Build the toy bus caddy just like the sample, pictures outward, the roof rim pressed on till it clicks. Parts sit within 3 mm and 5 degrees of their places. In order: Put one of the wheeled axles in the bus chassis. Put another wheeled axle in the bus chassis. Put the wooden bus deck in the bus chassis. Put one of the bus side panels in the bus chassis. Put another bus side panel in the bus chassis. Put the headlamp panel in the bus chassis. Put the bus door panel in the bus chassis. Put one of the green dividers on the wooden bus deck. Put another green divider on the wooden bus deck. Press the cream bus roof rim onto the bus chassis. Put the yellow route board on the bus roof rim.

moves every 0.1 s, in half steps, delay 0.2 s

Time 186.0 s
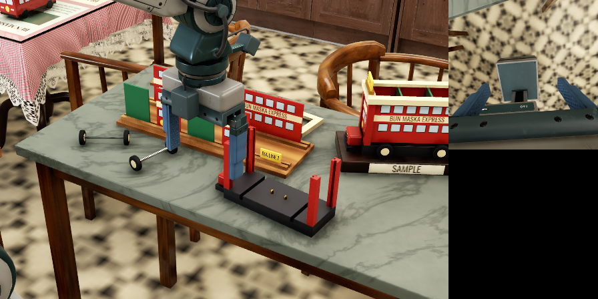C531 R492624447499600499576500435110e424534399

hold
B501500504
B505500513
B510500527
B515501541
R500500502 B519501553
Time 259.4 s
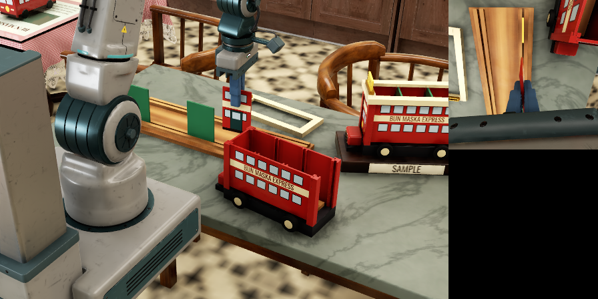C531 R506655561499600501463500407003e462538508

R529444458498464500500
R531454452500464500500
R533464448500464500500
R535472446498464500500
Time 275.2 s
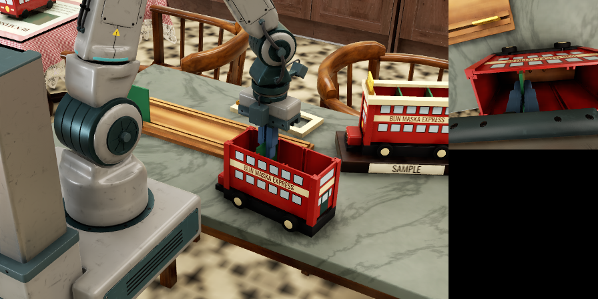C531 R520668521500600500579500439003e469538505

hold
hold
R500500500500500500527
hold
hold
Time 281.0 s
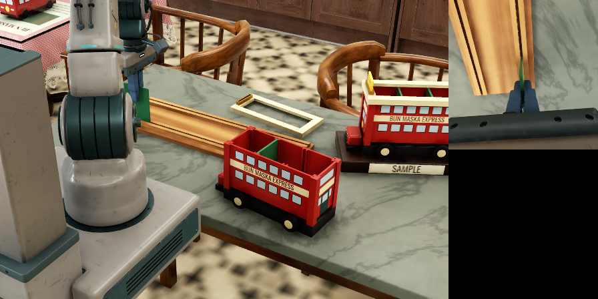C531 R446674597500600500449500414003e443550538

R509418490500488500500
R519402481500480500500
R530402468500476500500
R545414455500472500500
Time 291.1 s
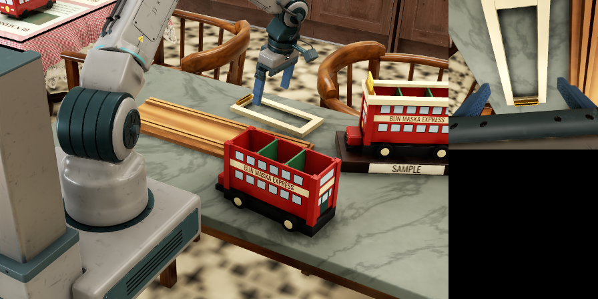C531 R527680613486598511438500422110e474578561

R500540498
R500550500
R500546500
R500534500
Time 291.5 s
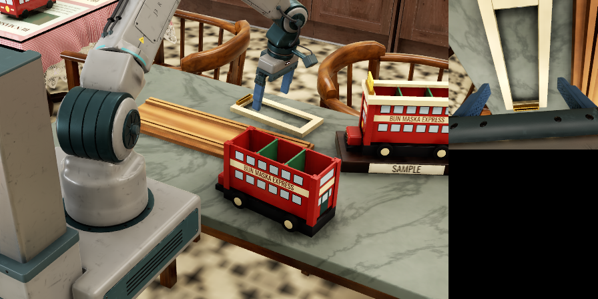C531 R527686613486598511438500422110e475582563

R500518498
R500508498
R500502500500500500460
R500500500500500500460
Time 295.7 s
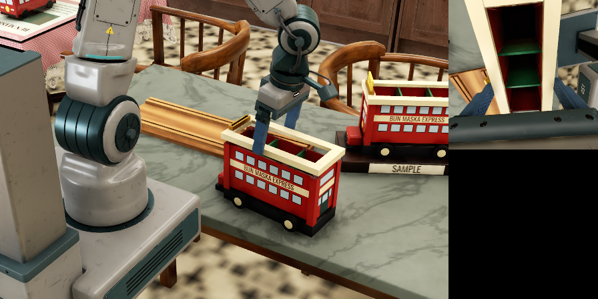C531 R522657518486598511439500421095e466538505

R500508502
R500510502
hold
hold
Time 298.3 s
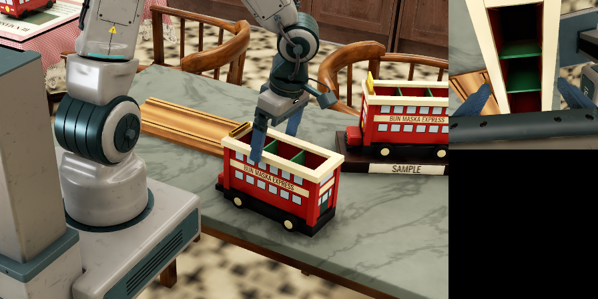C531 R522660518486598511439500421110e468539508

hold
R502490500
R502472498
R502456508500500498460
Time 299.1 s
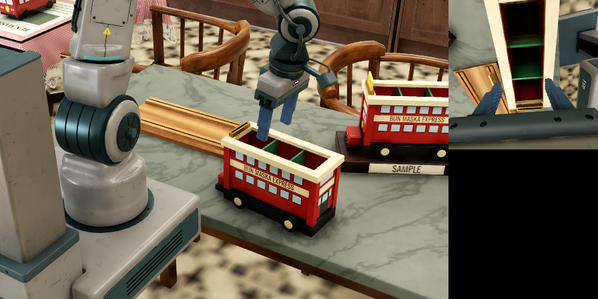C531 R522650524488599509440501420053e462536503

R506512607493488490500
R506534595493490490500
R506564570495492490500
R503588544496494492500
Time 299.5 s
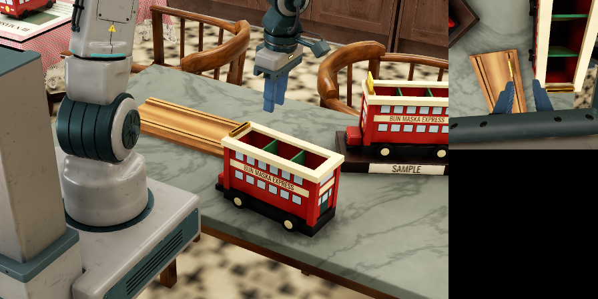C531 R524652545496600502446499416029e462540515

R503600518
R502592504
R500568498
R498538498
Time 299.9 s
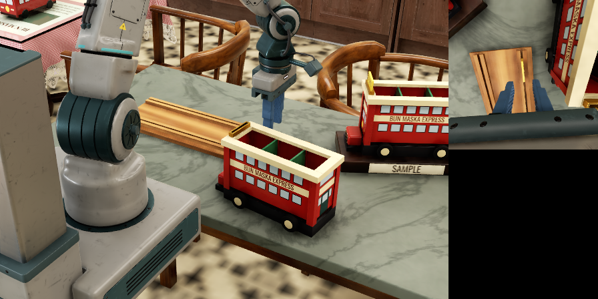C531 R524672551499600500449499414029e468548530

R500516498
hold
hold
hold
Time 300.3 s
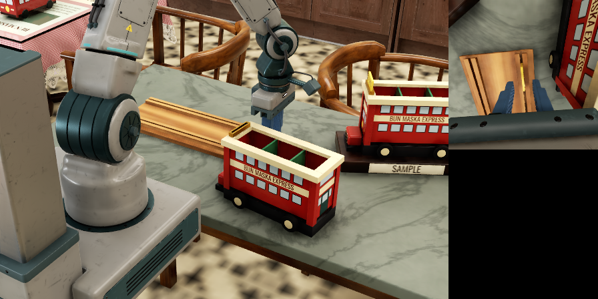C531 R524677551499600501449500414029e471550532

R500504500
R500516500
R498528500
R498538502
R500538502
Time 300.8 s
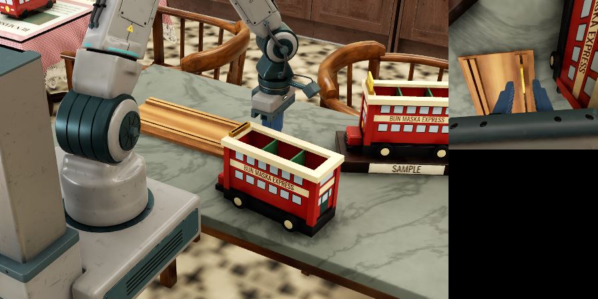C531 R524680551499600500449500414029e473551534

R500530500
R500518498
hold
R500502500500498500470
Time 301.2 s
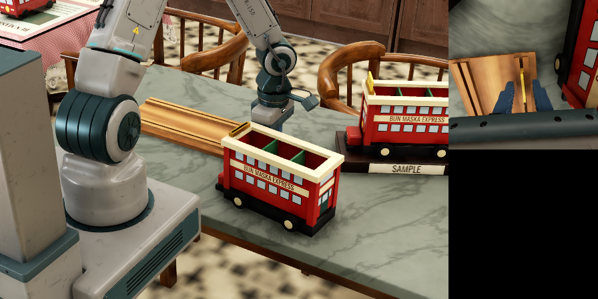C531 R524687551499600500449500414029e476555537

hold
hold
hold
hold
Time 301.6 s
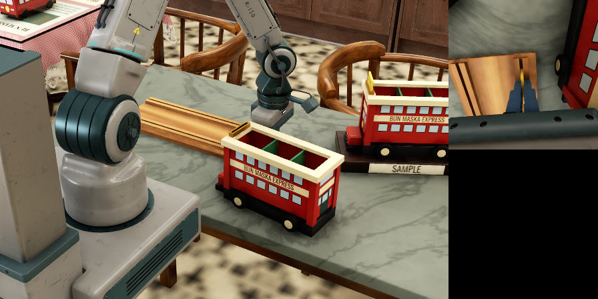C531 R524687551499600500449500414003e476555537

hold
R498480500
R498456500500496500500
R498424498500472500500
R500402494500444500500
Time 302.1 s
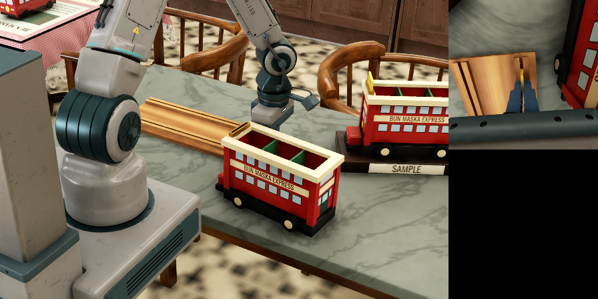C531 R524683551499600501450500413003e474552535

R494398492500428500500
R489404489500422500500
R485412483498420500500
R481418475498422500500
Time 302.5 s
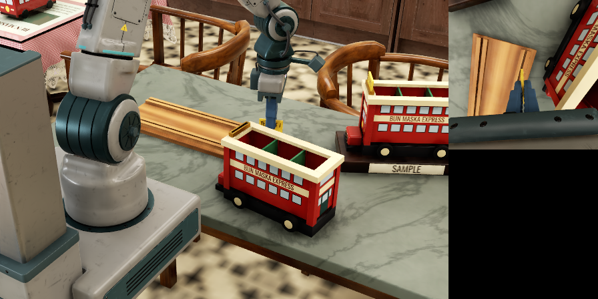C531 R523662550499600501496501400003e466542519

R468432460500422500500
R455448445500422500500
R446474433500426500500
R444498431498434502500
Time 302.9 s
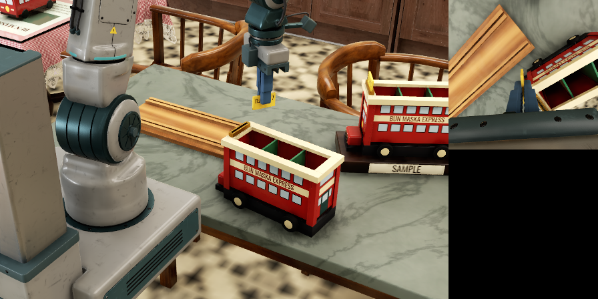C531 R515646540500600500558500418003e458535500

R457514447498454502500
R474520468498476500500
R489514485
R496504496500498500500
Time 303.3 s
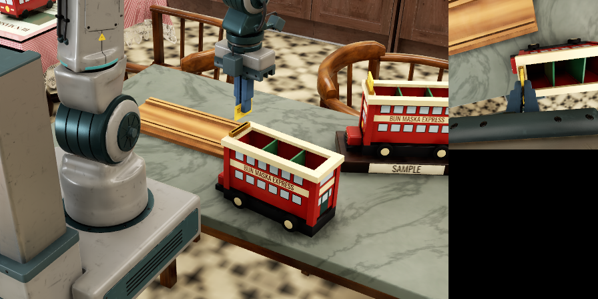C531 R507649531500600500578500438003e453534488

hold
hold
R500502500
R500506502
R500510502
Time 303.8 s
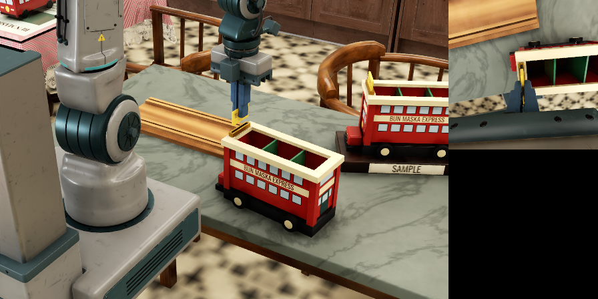C531 R507649531500600500579500439003e453534488

R500512502
R500510502
hold
hold
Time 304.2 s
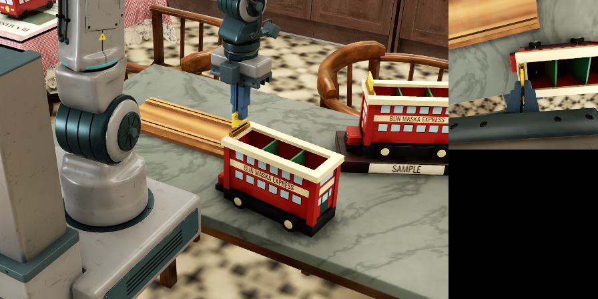C531 R507651531500600499579500439003e454534490

R500500500
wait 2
R498502500
R498506500
R500510500
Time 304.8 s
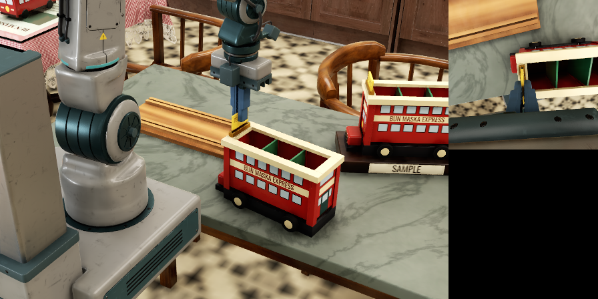C531 R507652531500600500579500439003e454534490

R500514500
hold
hold
R500500500
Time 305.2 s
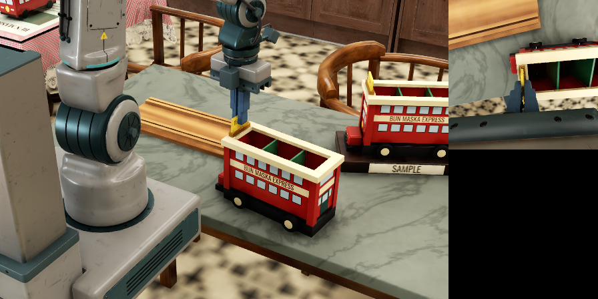C531 R507654531500600499579500439003e455534492

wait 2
R500504500
R500508500
R500508500
hold
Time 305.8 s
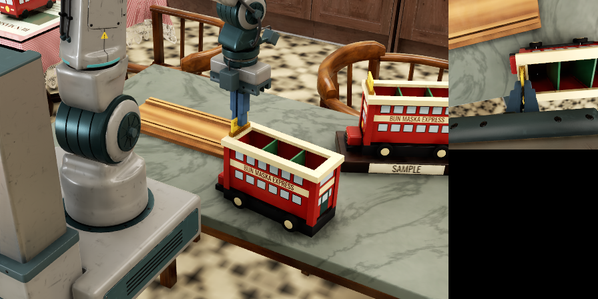C531 R507655531500600500579500439003e455534493

hold
R500502500500500500527
hold
hold
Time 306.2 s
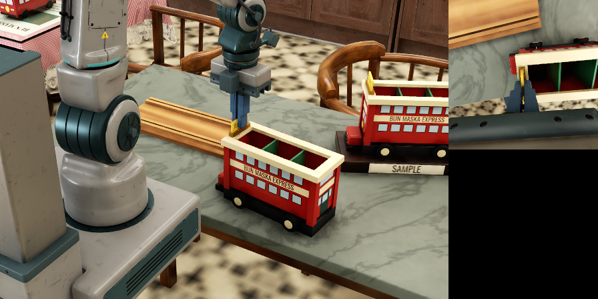C531 R507655531500600499579500439003e456534493

hold
hold
hold
R500488500
R500470500
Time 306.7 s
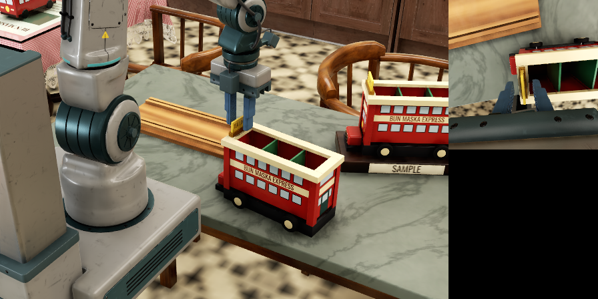C531 R507655531500600499579500439030e456534493

R502444498
R504418496
R513412489
R525430479
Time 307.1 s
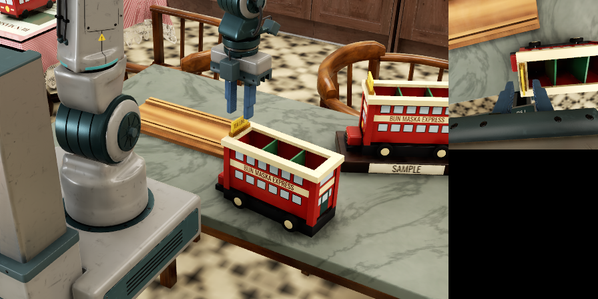C531 R507644531500600500579500439030e451534484

R534458474
R534484474
R525498481
hold
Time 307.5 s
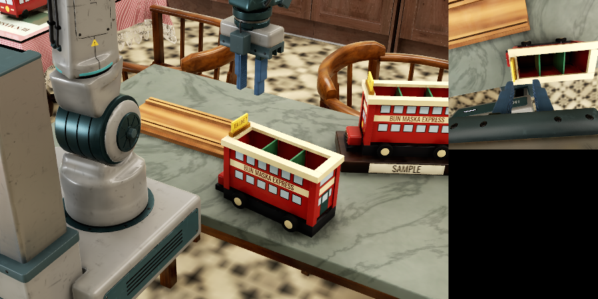C531 R513634526500600500579500439030e449534479

R502500498
hold
hold
hold
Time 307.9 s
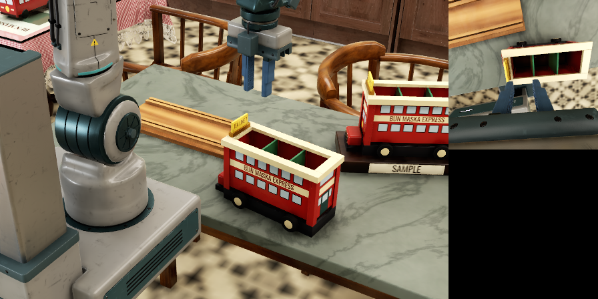C531 R514634525500600500579500439030e450534480

hold
hold
hold
hold
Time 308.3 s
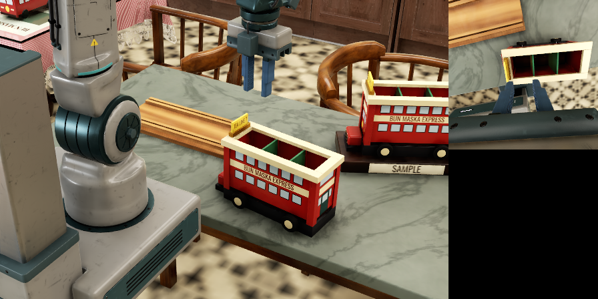C531 R514634525500600499579500439030e450534480

hold
hold
hold
hold
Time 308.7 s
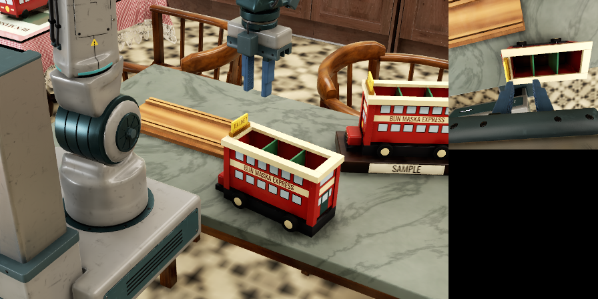C531 R514634525500600499579500439030e450534480

done
